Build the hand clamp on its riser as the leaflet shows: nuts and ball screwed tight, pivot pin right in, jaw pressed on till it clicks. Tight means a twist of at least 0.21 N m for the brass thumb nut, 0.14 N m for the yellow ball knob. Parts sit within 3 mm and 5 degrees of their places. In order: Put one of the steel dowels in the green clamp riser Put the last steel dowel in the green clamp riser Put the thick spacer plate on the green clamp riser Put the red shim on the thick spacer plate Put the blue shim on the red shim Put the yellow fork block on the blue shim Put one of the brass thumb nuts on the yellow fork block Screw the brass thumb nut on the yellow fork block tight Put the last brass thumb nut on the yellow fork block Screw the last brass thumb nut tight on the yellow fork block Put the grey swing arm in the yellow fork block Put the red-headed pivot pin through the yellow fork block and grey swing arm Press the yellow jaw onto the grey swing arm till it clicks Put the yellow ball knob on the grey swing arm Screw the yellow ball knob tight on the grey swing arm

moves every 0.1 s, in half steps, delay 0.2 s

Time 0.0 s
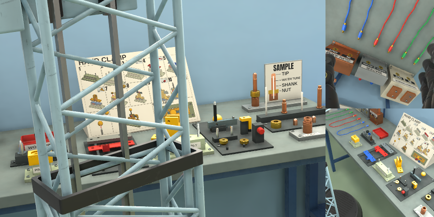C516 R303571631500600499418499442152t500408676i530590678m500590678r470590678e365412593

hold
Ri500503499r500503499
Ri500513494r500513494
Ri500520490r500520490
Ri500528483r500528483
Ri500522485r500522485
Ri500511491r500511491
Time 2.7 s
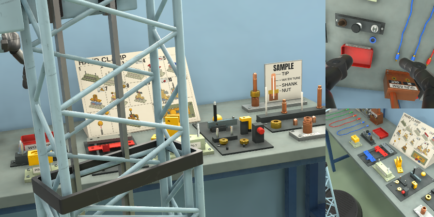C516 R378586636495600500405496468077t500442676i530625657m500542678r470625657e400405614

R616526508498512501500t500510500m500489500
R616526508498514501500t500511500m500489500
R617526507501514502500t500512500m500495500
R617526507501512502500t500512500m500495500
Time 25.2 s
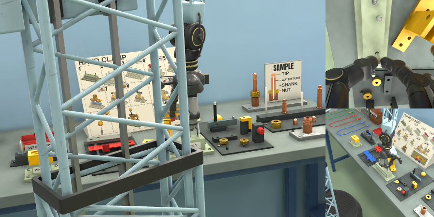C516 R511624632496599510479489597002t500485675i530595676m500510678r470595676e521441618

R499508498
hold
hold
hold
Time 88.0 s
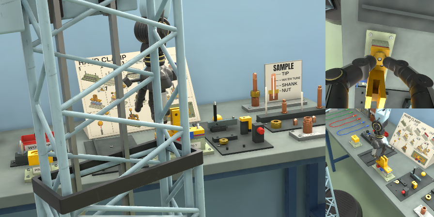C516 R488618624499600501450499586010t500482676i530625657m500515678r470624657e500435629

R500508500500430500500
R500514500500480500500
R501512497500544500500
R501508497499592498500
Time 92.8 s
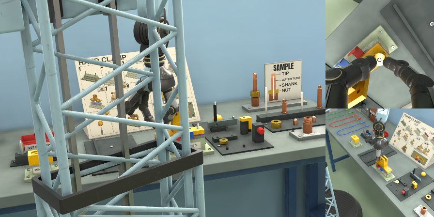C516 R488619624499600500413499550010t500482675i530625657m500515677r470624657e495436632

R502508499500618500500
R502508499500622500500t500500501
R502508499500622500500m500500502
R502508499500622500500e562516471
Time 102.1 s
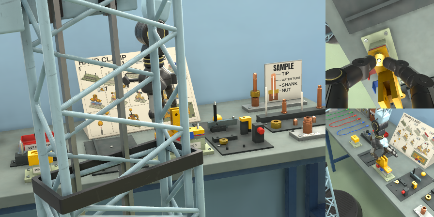C516 R488620624500600501546499589010t500482676i530625657m500516678r470624657e515439621

R499494498500462500500
R496496502500412500500e448484530
R500500500500386500500m500499499
R500500500500382500500
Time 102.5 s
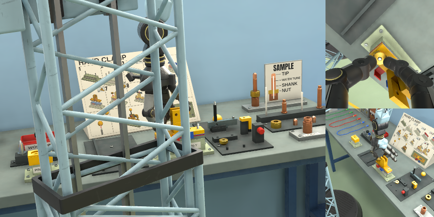C516 R488619624499600501540499592011t500483676i530625657m500516679r470624657e513437622

R499500498500382500500
R500498500499384498500
R500500500499384498500
R500500500499390498500
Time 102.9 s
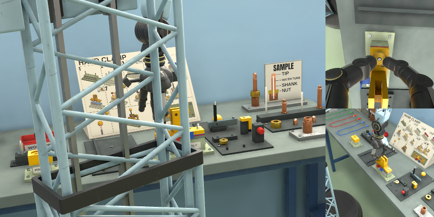C516 R488619624498600500450499586010t500483676i530625657m500516678r470624657e501436629

R500500500500428500500e476500511
hold
hold
hold
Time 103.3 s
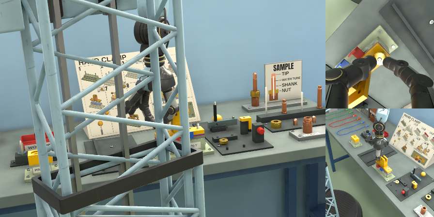C516 R488619624498600500413499549010t500483676i530625657m500516678r470624657e496435631

hold
R499508498
R501514497500508500500
R499512498500546500500
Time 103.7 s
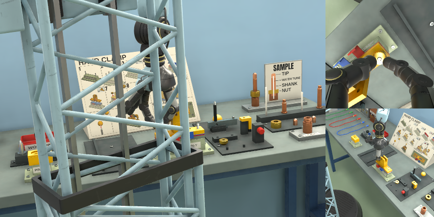C516 R488619624499600500413499550010t500483676i530625657m500516678r470624657e495436632

R500508500499590498500e535512488
R502508499500614500500e545512482
R502508499500620500500e551514477
R501508497500620500500e557516471
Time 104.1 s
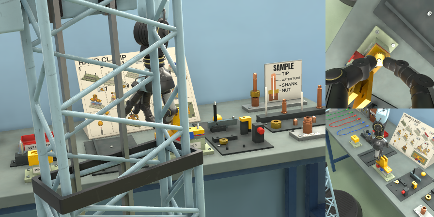C516 R488620624499600500440499580010t500483676i530625657m500515677r470624657e501437630

R501508497498622501500e566518466
R501508497500620500500t500499500m500501502
R501506497500612500500
R501500497500574500500
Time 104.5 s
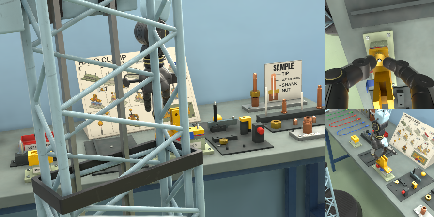C516 R488620624499600501519499598010t500483676i530625657m500515677r470624657e513438623

R499494498499524503500
R500496500499460503500e474488514
R498498501500412500500
R498498501500386500500m500499499
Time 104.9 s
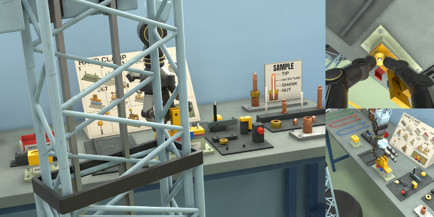C516 R488619624500600501555499584011t500482676i530625657m500516679r470624657e517439620

R497498499500380500500e433486536
R502500499499382498500t500501500
R502500499499382498500
R500500500499382498500e452496524
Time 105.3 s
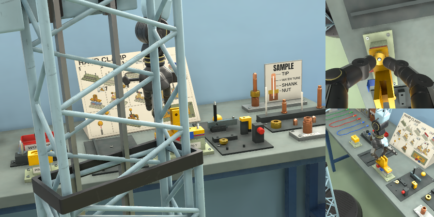C516 R488619624499600501469499595011t500482676i530625657m500516678r470624657e504436627

R499502498500390500500
R501508497500430500500
R501514497499480498500
R500512500499544498500
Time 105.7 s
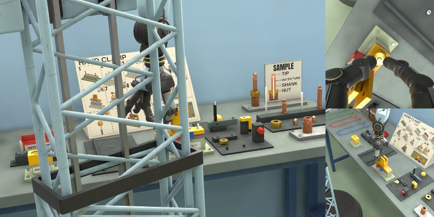C516 R488619624498600500414499551011t500483676i530625657m500517678r470624657e497436631

R500510500500592500500
R502508499500618500500
R502508499500622500500e552514479
R502508499500622500500e560516472
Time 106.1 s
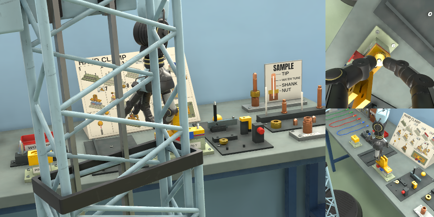C516 R488620624499600501447499585010t500483676i530625657m500516677r470624657e501437629

R501508497498622501500m500500502e568520466
R501508497498622501500m500500502
R501508497500616500500t500499500
R501502497500576500500
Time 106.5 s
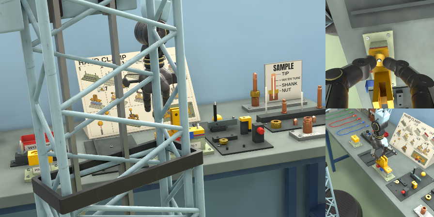C516 R488620624499600501517499599010t500483676i530625657m500516678r470624657e513439623

R501494497498526501500
R501496497498462501500
R498498501500414500500e445482532
R497498499500386500500t500501500m500500499
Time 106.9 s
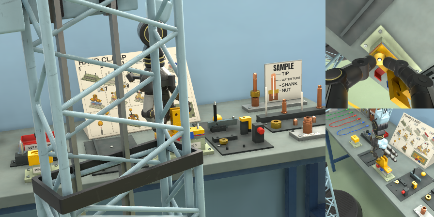C516 R488619624500600501548499588011t500482676i530625657m500516679r470624657e517439620

R499498498500382500500
R500500500499382498500e441490534
R500500500499384498500
R500500500497382499500
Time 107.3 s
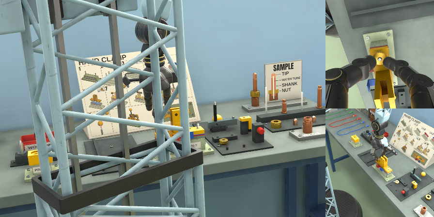C516 R488619624499600501479499598010t500482676i530625657m500516678r470624657e505436627

R500502500500390500500
R500508500500430500500
R501514497500480500500
R500510500499542498500m500499500
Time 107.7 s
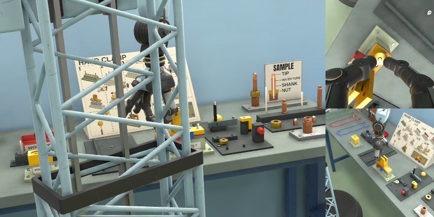C516 R488619624499600500416499554010t500483676i530625657m500516678r470624657e497436631

R500508500499592498500e532512487
R500508500500618500500
R504508498500624500500
R504508498500622500500
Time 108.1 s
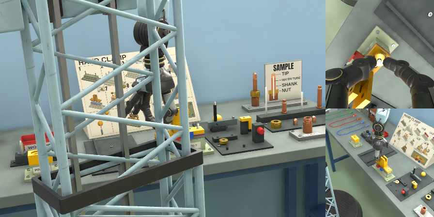C516 R488620624499600500439499579010t500482676i530625657m500515677r470624657e502437629

R501508497500622500500
R501508497500622500500m500500502e576524459
R501506497498616501500m500500502e578526455
R501500497498576501500
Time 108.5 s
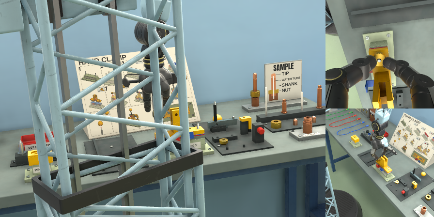C516 R488620624500600502517498599010t500482676i530625657m500516677r470624657e514439623

R500494500500526500500
R500492500500460500500m500499499
R500496500500412500500
R498498501500386500500
